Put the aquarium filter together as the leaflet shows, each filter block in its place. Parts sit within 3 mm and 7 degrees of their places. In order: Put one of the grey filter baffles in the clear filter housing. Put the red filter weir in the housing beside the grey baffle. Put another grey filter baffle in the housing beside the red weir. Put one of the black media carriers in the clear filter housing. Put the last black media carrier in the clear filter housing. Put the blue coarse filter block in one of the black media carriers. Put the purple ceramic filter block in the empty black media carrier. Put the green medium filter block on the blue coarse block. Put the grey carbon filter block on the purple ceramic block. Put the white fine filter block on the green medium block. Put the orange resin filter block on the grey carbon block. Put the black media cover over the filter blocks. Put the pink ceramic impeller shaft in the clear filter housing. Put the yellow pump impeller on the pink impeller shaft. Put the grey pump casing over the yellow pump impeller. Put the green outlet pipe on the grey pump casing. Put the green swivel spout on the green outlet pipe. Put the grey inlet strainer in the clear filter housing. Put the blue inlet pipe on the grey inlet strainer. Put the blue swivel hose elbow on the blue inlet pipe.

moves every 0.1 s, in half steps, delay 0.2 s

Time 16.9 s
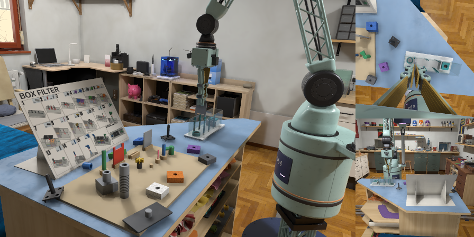C516 R532567568500600500549500587003e593384546

R502506498506502511500
R502504500509500515500
R502504500506500511500
R502506498503500507500
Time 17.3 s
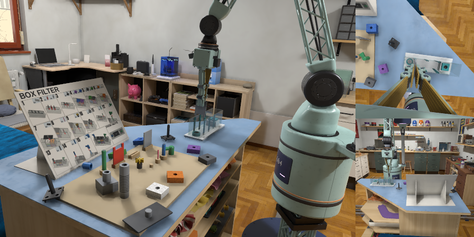C516 R532568568493600505550499587003e596383545

R500512498
R500512500
R500512500
R500510500
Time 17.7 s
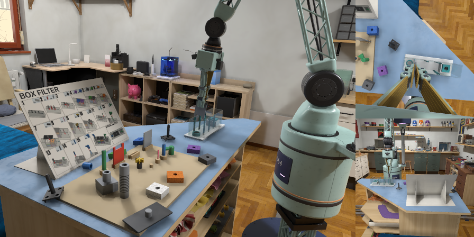C516 R532570568491599506550500587003e595383544

R500500500
hold
hold
hold
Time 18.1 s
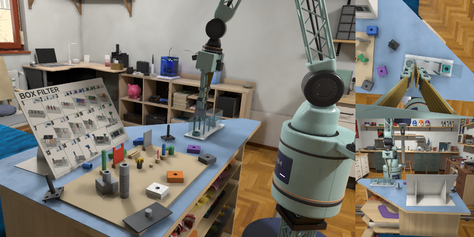C516 R532570568491599505550500587003e595383545

hold
hold
hold
R498498500499500496500
R498496500499500492500
